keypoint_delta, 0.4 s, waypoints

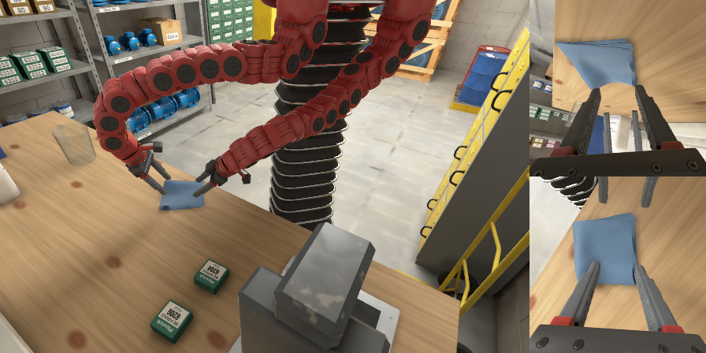R -312 585 700, 34 91 25, 1 26 -97, 48. L -205 596 702, -68 71 19, 1 26 -97, 48. Camera 1583, 1 62 79, 100 -2 0

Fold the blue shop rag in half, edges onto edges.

R501500502500499499500499499 L500499501
